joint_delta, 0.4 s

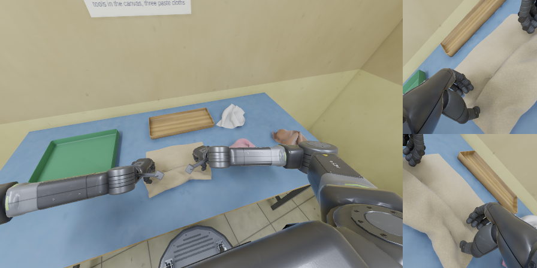R joints 51 44 -79 121 22 -73 68, 404 -112 17, 0 0 -100, 98 21 0, 40, tips 15 19 124, 21 74 125, 4 74 125, -12 75 122, -28 78 109. L joints 75 43 -107 120 25 -65 86, 408 115 17, 0 -1 -100, -98 20 0, 39, tips 15 -19 124, 21 -73 126, 4 -73 125, -13 -75 122, -27 -77 109. Torso joints 311. Base. Camera 82 -22 601, 64 -19 -74, -27 -96 1

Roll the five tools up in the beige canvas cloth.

R500500500500500500500487t500506500i500493500m500492500r500492500l500493500 L500500500500500500500486t500494500i500511500m500508500r500508500l500508500
